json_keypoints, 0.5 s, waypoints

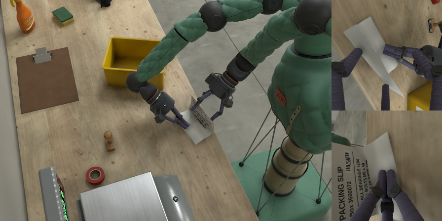R 544 -81 16, -57 59 -57, 82 40 -41, 2. L 488 -84 72, 69 13 -71, 70 13 71, 87. Camera 860 617 1149, -19 -56 -81, -95 33 0
{"right": {"points": [612.2, -152.3, 84.1, 534.8, -85.6, 20.2, 552.8, -76.8, 11.3]}, "left": {"points": [404.4, -100.4, 157.1, 524.8, -77.3, 109.9, 450.4, -91.6, 34.4]}}

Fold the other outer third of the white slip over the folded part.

{"right": {"points": [611.0, -152.0, 81.6, 534.5, -85.3, 16.7, 551.0, -77.3, 8.6]}, "left": {"points": [449.2, -91.5, 141.2, 569.7, -68.3, 94.5, 495.7, -82.9, 18.7]}}
